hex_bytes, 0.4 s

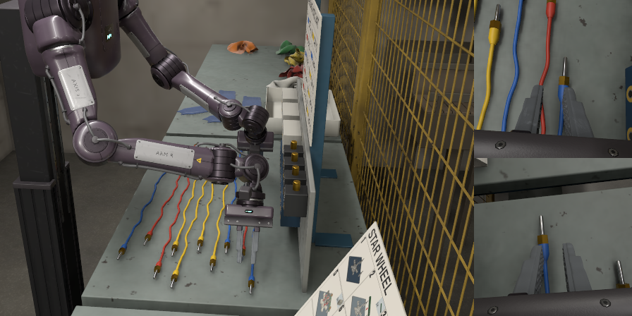R 34 714 1010, -5 84 -54, -100 0 9, 21. L 71 712 1564, 4 84 54, 100 0 -7, 21. Base. Camera 771, 1 42 91, 100 -2 0

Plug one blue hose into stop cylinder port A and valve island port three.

7D47AE87A8098007F4CFF7D4864881800800800CF8800800800
